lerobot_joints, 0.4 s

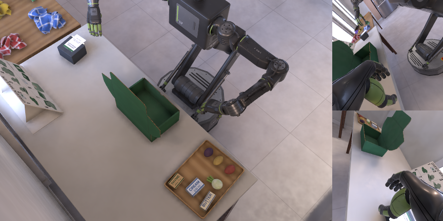R joints 84 90 -79 106 117 -60 -41, 413 -370 953, 6 6 -100, 62 78 9, 51, tips 15 14 124, 21 80 125, 4 80 125, -13 81 122, -28 82 110. L joints 73 93 -76 99 127 -82 -84, 330 419 906, 0 0 -100, -5 100 0, 53, tips 15 -13 125, 21 -81 126, 4 -81 125, -13 -81 121, -28 -84 109. Torso joints 356. Base. Camera 1149 892 2506, -36 -35 -87, -72 70 1
{"right_j1.pos": 83.6, "right_j2.pos": 89.7, "right_j3.pos": -79.1, "right_j4.pos": 106.0, "right_j5.pos": 117.1, "right_j6.pos": -60.4, "right_j7.pos": -41.1, "right_grip.pos": 53, "right_thumb_x.pos": 14.7, "right_thumb_y.pos": 13.6, "right_thumb_z.pos": 124.3, "right_index_x.pos": 21.1, "right_index_y.pos": 79.8, "right_index_z.pos": 124.9, "right_middle_x.pos": 3.9, "right_middle_y.pos": 79.8, "right_middle_z.pos": 125.0, "right_ring_x.pos": -12.9, "right_ring_y.pos": 80.9, "right_ring_z.pos": 121.7, "right_little_x.pos": -27.6, "right_little_y.pos": 82.2, "right_little_z.pos": 109.5, "left_j1.pos": 72.5, "left_j2.pos": 92.6, "left_j3.pos": -75.5, "left_j4.pos": 99.2, "left_j5.pos": 126.8, "left_j6.pos": -81.6, "left_j7.pos": -84.2, "left_grip.pos": 55, "left_thumb_x.pos": 15.0, "left_thumb_y.pos": -13.1, "left_thumb_z.pos": 124.7, "left_index_x.pos": 21.5, "left_index_y.pos": -80.6, "left_index_z.pos": 125.6, "left_middle_x.pos": 4.3, "left_middle_y.pos": -81.2, "left_middle_z.pos": 125.5, "left_ring_x.pos": -12.8, "left_ring_y.pos": -81.0, "left_ring_z.pos": 121.4, "left_little_x.pos": -27.8, "left_little_y.pos": -83.9, "left_little_z.pos": 109.3, "t1.pos": 356.0, "forward.pos": 0.0, "left.pos": 0.0, "turn_left.pos": 0.0}

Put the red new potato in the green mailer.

{"right_j1.pos": 83.7, "right_j2.pos": 89.4, "right_j3.pos": -79.0, "right_j4.pos": 106.1, "right_j5.pos": 116.7, "right_j6.pos": -60.5, "right_j7.pos": -40.6, "right_grip.pos": 54, "right_thumb_x.pos": 14.8, "right_thumb_y.pos": 13.7, "right_thumb_z.pos": 124.3, "right_index_x.pos": 21.1, "right_index_y.pos": 79.4, "right_index_z.pos": 124.9, "right_middle_x.pos": 3.9, "right_middle_y.pos": 79.2, "right_middle_z.pos": 125.0, "right_ring_x.pos": -12.8, "right_ring_y.pos": 81.1, "right_ring_z.pos": 121.7, "right_little_x.pos": -27.6, "right_little_y.pos": 82.1, "right_little_z.pos": 109.5, "left_j1.pos": 72.4, "left_j2.pos": 92.5, "left_j3.pos": -75.6, "left_j4.pos": 98.7, "left_j5.pos": 126.9, "left_j6.pos": -81.7, "left_j7.pos": -84.6, "left_grip.pos": 55, "left_thumb_x.pos": 15.1, "left_thumb_y.pos": -13.5, "left_thumb_z.pos": 124.7, "left_index_x.pos": 21.4, "left_index_y.pos": -80.7, "left_index_z.pos": 125.5, "left_middle_x.pos": 4.4, "left_middle_y.pos": -81.3, "left_middle_z.pos": 125.5, "left_ring_x.pos": -12.8, "left_ring_y.pos": -81.2, "left_ring_z.pos": 121.5, "left_little_x.pos": -27.7, "left_little_y.pos": -83.8, "left_little_z.pos": 109.3, "t1.pos": 356.0, "forward.pos": 5.6, "left.pos": 11.3, "turn_left.pos": 0.0}
